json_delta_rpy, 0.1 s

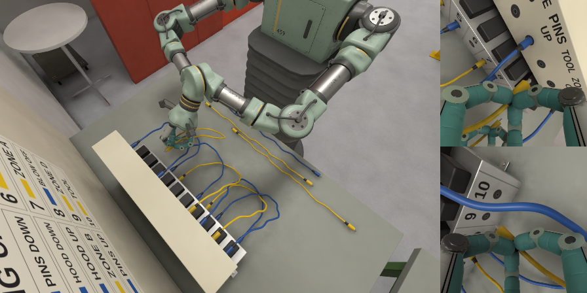R 603 -133 98, 64 0 -77, -77 0 -64, 3, tips 0 -7 129, 10 4 133, -10 3 133. L 652 -33 228, 63 0 -77, 77 0 63, 3, tips 0 7 129, 10 -4 133, -10 -4 133. Base. Camera 762 331 839, -31 -36 -88, -71 70 -3

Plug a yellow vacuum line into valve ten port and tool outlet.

{"right": {"position": {"x": 9.1, "y": -6.1, "z": -7.2}, "grip": 0.00}, "left": {"position": {"x": 10.8, "y": -1.9, "z": -5.7}, "grip": 0.00}}
